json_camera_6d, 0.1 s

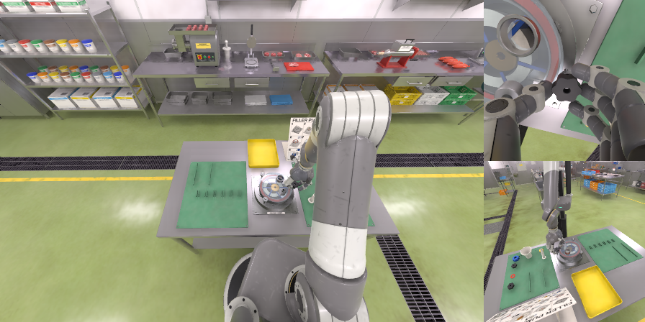R 296 133 899, 0 61 79, 95 -24 18, 35, tips 0 -27 176, 30 18 176, 0 31 179, -30 18 176. Base. Camera 911, 0 -60 -80
{"arm": {"position": [0.296, 0.133, 0.899], "rotation": [-0.302, -0.756, 0.580, 0.953, -0.239, 0.184], "gripper": 0.035, "thumb": [0.000, -0.027, 0.176], "index": [0.030, 0.018, 0.176], "middle": [0.000, 0.031, 0.179], "ring": [-0.030, 0.018, 0.176]}, "base": [0.000, 0.000, 0.000]}

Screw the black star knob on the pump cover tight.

{"arm": {"position": [0.296, 0.129, 0.902], "rotation": [-0.296, -0.760, 0.578, 0.955, -0.235, 0.180], "gripper": 0.039, "thumb": [0.000, -0.029, 0.176], "index": [0.030, 0.021, 0.176], "middle": [0.000, 0.034, 0.179], "ring": [-0.030, 0.021, 0.176]}, "base": [0.000, 0.000, 0.000]}
